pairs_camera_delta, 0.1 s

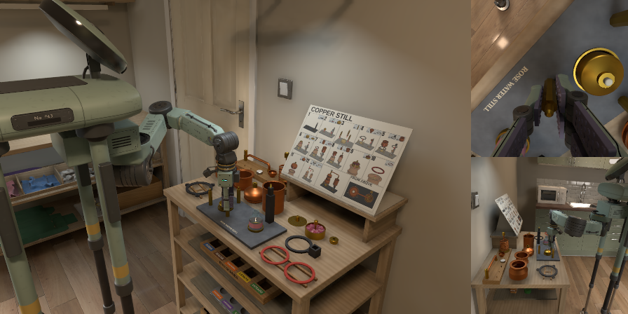R -31 178 1281, 1 93 37, 13 -36 92, 14. Base. Camera 715, 0 -93 -38

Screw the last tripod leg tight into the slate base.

position x=+0 y=-3 z=-1 rotation rx=+0.1 ry=+13.1 rz=+5.3 grip=-5
